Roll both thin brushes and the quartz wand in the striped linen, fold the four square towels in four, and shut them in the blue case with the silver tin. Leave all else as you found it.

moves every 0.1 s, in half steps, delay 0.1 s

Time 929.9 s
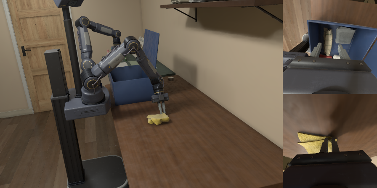C520 R524673633511588454598499521012e482555638 L443611798500600500598500522056e384523756

R498500499500500500497
hold
hold
R500500498
R500500498500500500497
hold
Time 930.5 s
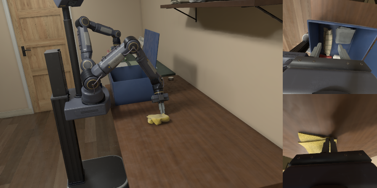C520 R524673632510588454598499521004e482555638 L443611798500600500598500522056e384523756

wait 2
R500492498502498501500
R499484496
R500476492506500500500
R502468491509500502500
R503456489511500503500
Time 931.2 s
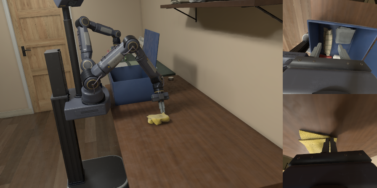C520 R524671632510589456598499522003e480553635 L443611799500600500598500522056e384523756

R503450487511500503500
R502448485513500503500
R504450483513498503500
R504454476516498504500
R507460471518500506500
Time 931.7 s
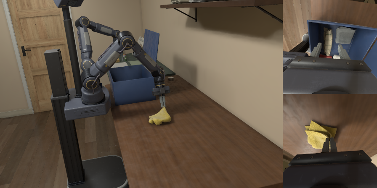C520 R525658629508594466598500522003e474545624 L443611798500600500598500522056e384523756

R508464467520500505500
R508468467517500504500
R508468465517500504500
R508470465519500503500
R508476465519500503500
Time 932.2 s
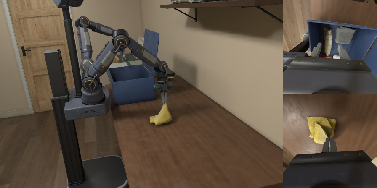C520 R528649621504598482598500522003e468542610 L443611798500600500598500522056e385523756

R507482463519500503500
R509488461519498501500
R509492461518500499500
R509494461518500499500
R508494459521500501500
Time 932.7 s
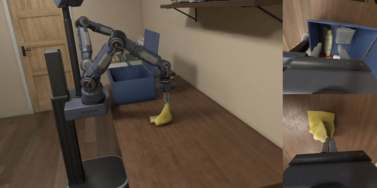C520 R530645611502600499597498522003e464543599 L443611798500600500598500522056e385523756

R508496457521498501500
R510500456518498499500
R509508454518500498500
R509514454518500498500
R509518454516498498500
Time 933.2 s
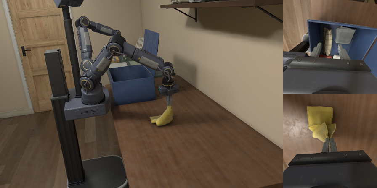C520 R533645599502599517597494522003e463548589 L443611798500600500598500522056e385523756

R511520454514498498500
R511522454514500498500
R509522454516500498500
R508526457516498498500
R508528459514498498500
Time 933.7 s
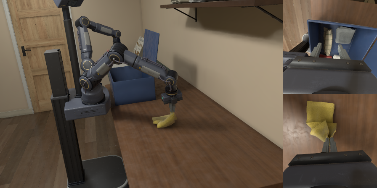C520 R535651587503595531597490522003e465558580 L443611798500600500598500522056e385523756

R509532463514498498500
R509532463514498498500
R507534463514498498500
R507534463512500497500
R508536465512500497500
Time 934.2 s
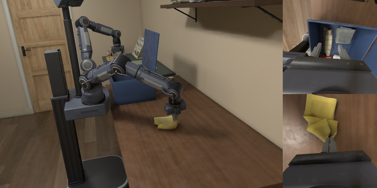C520 R538659577503590543597486522003e468573573 L443611798500600500598500522056e385523756

R508536465512498497500
R505532472510498498500
R504528476506500499500
R502520483504500499500
R501514487
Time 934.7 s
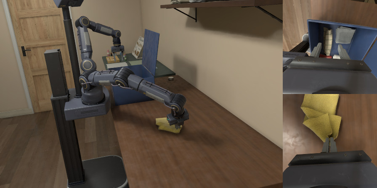C520 R540668569504586551596483521003e472589571 L443611798500600500598500522056e384523756

R499506494
R498500499500500500500
hold
hold
hold
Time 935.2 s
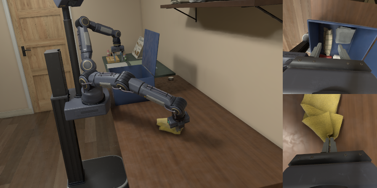C520 R540670567504585552596482521003e472594571 L443611798500600500598500522056e384523756

hold
R500498502
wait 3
R498498500500500500522
hold
hold
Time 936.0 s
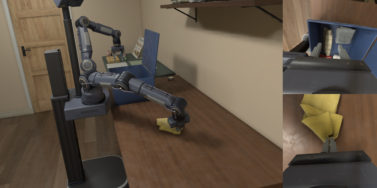C520 R540670567504585552596483521003e473594571 L443611798500600500598500522056e385523756

hold
hold
hold
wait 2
R498490500496500499500
R498480499492500500505
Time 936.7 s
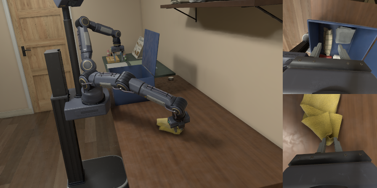C520 R540670567504585552596483522025e473594571 L443611798500600500598500522056e384523756

R497466495487502499500
R496460493485502500503
R497456497481498499500
R499462504479492499500
R502472510479486497500
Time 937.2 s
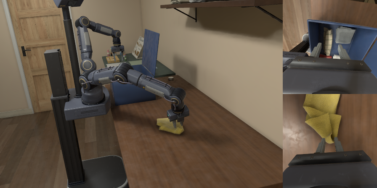C520 R540662566504592540596485524028e471582572 L443611798500600500598500522056e384523756

R501484512481482499504
R500488516483480498500
R502490516483480498506
R502490516483480498500
R502488516483480498506
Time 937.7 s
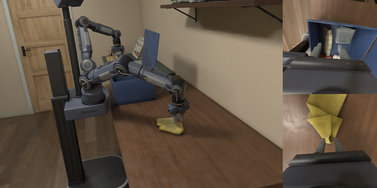C520 R541658569500597525590489542034e471573577 L443611798500600500598500522056e385523756

R502488516483480496500
R502488518484480496500
R502488516485480498500
R502490516483480498503
R502490516483478498500
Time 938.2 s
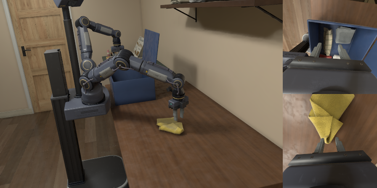C520 R542656573499599510581495559040e472566582 L443611798500600500598500522056e384523756

R502490516485478498500
R502494516491478498500
R502498514496476499500
R503502514498474499500
R503504514500474498505
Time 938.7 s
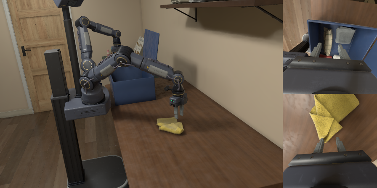C520 R543654577500600500567500575039e473562586 L443611798500600500598500522056e384523756

R502504516500474500500
R502504514500474500503
R502504514500474500500
R501504512500474500500
R503504514500474500500
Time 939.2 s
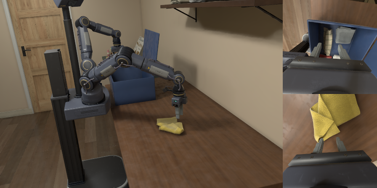C520 R544656581500600500547500588042e474563587 L443611798500600500598500522056e384523756

R503504514500474500500
R502502514500474500500
R502502514500474500500
R502504516500474500505
R503504514500476500503
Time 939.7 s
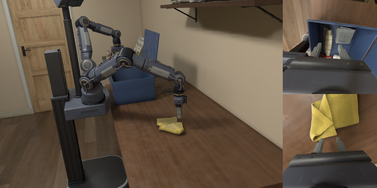C520 R546657585500600500524500597042e475565587 L443611798500600500598500522056e384523756

R503504512500478500500e499514490
R501502510500480500500e496522476
R500502506500486500500e496524474
R500500506500490500500e498520482
R500498502e498512490
